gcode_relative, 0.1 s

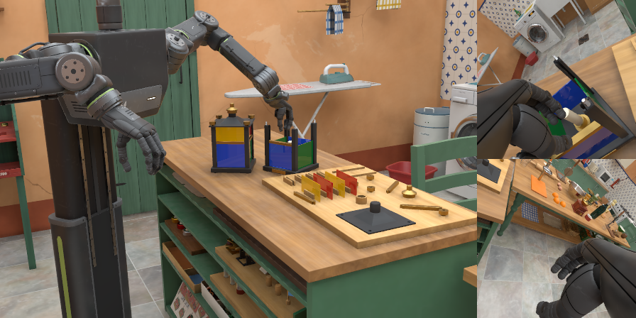R 416 -342 302, 0 0 -100, 94 34 0, 40, tips 13 13 104, 18 66 105, 3 66 106, -10 66 102, -23 68 92. L 255 607 174, -3 1 -100, -14 -99 0, 21, tips 12 -22 104, 20 -56 105, 5 -56 105, -8 -34 49, -18 -34 45. Base. Camera 1060 -1078 572, -49 83 -26, 86 50 -3

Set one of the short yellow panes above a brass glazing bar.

T1 G91 G1 X-0.4 Y-0.5 Z0.0 A0.0 B0.0 C0.0 S40.4
T2 G91 G1 X18.4 Y-13.0 Z8.6 A-0.4 B-0.2 C-2.0 S23.4
